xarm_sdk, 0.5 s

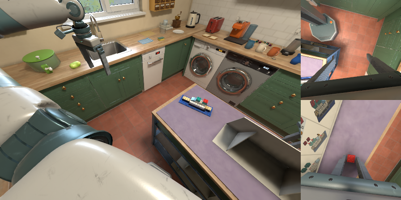R 682 -563 889, 0 0 -100, 100 -7 0, 41. L 400 542 1204, 0 0 -100, 0 100 0, 128. Base. Camera 121 39 1534, 54 32 -78, 51 -86 0
right.set_servo_cartesian([682.2, -563.0, 889.2, -179.8, -0.1, 86.1])
right.set_gripper_position(273)
left.set_servo_cartesian([400.2, 542.5, 1204.4, -179.9, -0.1, -179.9])
left.set_gripper_position(850)
base.move(0.0, 0.0, 0.0)

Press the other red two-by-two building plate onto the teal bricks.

right.set_servo_cartesian([682.3, -562.8, 883.3, -179.8, -0.1, 86.1])
left.set_servo_cartesian([400.1, 542.4, 1204.3, -180.0, -0.1, -179.9])
base.move(-0.1, -0.1, 0.0)
